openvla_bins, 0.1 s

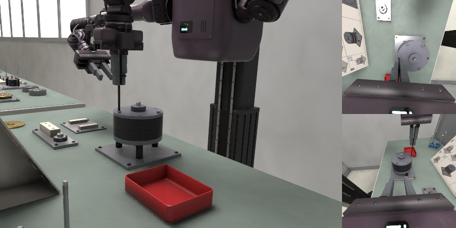R -209 -121 957, 56 63 -55, -76 11 -64, 28. L -129 -84 747, -4 97 22, 79 -11 60, 5. Base. Camera 293, 4 -97 -22

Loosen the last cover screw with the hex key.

128 128 128 128 128 128 64 128 127 128 128 122 126 0 128 128 128
